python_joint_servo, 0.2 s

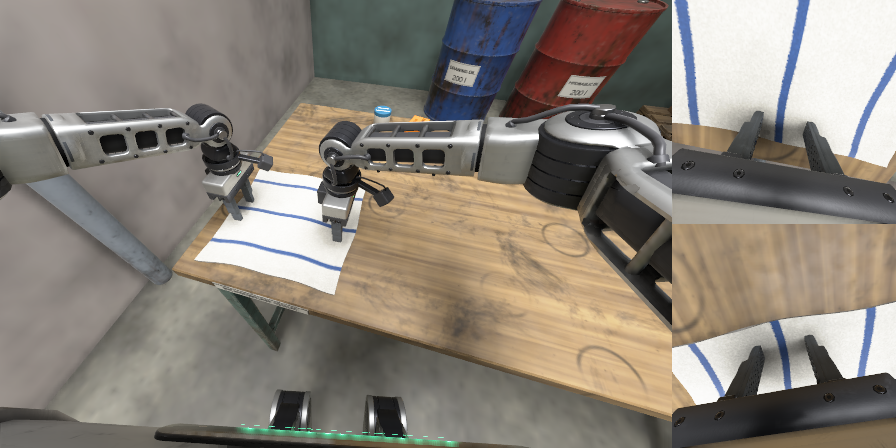R joints 81 7 -102 73 -95 75 170, 465 11 16, 0 0 -100, -98 21 0, 51. L joints 82 40 -102 77 -92 72 -64, 514 247 16, 0 0 -100, -98 21 0, 50. Torso joints 398. Base. Head 3 52. Camera 115 4 465, 62 3 -78, 5 -100 0
right.servo_j([1.417, 0.121, -1.784, 1.280, -1.651, 1.310, 2.966])
right.gripper.move(0.051)
left.servo_j([1.428, 0.706, -1.774, 1.351, -1.614, 1.258, -1.115])
left.gripper.move(0.050)
torso.move(0.398)
base.move(0.000, 0.000, 0.000)
head.move(0.050, 0.899)

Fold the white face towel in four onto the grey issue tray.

right.servo_j([1.415, 0.121, -1.785, 1.279, -1.652, 1.309, 2.965])
right.gripper.move(0.041)
left.servo_j([1.425, 0.704, -1.775, 1.348, -1.615, 1.255, -1.116])
left.gripper.move(0.040)
head.move(0.048, 0.899)
